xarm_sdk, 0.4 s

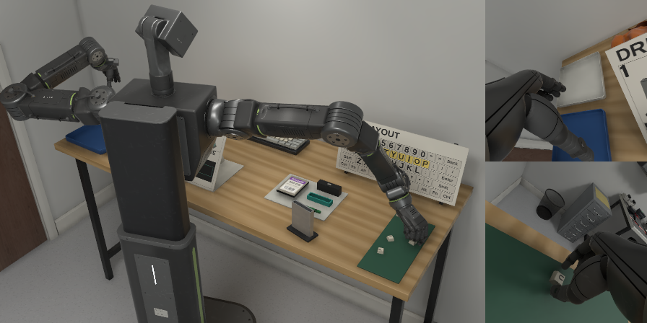R 98 -729 21, 0 0 -100, -53 -85 0, 15, tips 12 20 105, 13 59 106, 5 36 62, -8 34 55, -18 33 50. L 396 382 276, 0 0 -100, -98 -18 0, 81, tips 13 10 103, 18 -89 104, 3 -90 105, -11 -90 102, -24 -88 86. Base. Camera -1190 -652 1096, 79 27 -54, 30 -95 -5
right.set_servo_cartesian([98.4, -729.4, 20.9, -180.0, 0.1, -31.8])
right.set_gripper_position(163)
right.move_thumb(12.2, 19.8, 104.7)
right.move_index(12.9, 59.1, 105.7)
right.move_middle(5.1, 36.5, 62.0)
right.move_ring(-8.2, 33.8, 55.3)
right.move_little(-18.2, 32.9, 49.7)
left.set_servo_cartesian([396.3, 381.6, 276.0, -179.9, 0.1, -79.9])
left.set_gripper_position(850)
left.move_thumb(12.7, 10.3, 103.3)
left.move_index(17.7, -89.0, 104.3)
left.move_middle(3.3, -89.5, 105.2)
left.move_ring(-10.5, -90.1, 102.1)
left.move_little(-23.7, -87.9, 85.7)
base.move(0.0, 0.0, 0.0)

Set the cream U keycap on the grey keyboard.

right.set_servo_cartesian([98.3, -729.2, 16.7, -180.0, 0.1, -31.6])
right.set_gripper_position(161)
right.move_thumb(12.3, 19.8, 104.7)
right.move_index(12.8, 59.6, 105.6)
right.move_middle(5.1, 36.5, 62.3)
right.move_ring(-8.2, 33.8, 55.4)
right.move_little(-18.0, 32.9, 49.8)
